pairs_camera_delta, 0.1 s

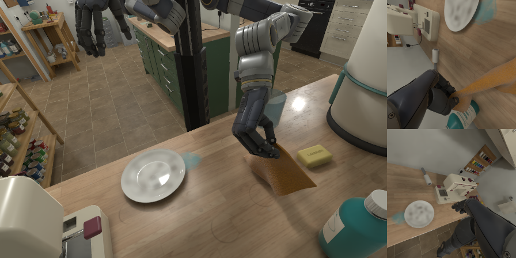R -195 -214 468, 10 75 65, -33 64 -69, 96, tips 15 -12 123, 21 106 124, 4 106 125, -13 107 122, -28 104 102. L 164 50 413, 61 78 9, 78 -62 7, 0, tips 19 -33 123, 22 -49 125, 4 -44 124, -12 -47 122, -27 -49 109. Camera 487, -10 -75 -65

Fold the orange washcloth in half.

R: position x=+0 y=+0 z=+0 rotation rx=-0.1 ry=+0.0 rz=+0.0 | L: position x=-27 y=+25 z=+11 rotation rx=+2.3 ry=+3.9 rz=-0.7 thumb thumb_x=+1 thumb_y=-35 thumb_z=-17 index index_x=-3 index_y=+22 index_z=-12 middle middle_x=+1 middle_y=+8 middle_z=-6 ring ring_x=+0 ring_y=+0 ring_z=+0 little little_x=+0 little_y=-1 little_z=+0
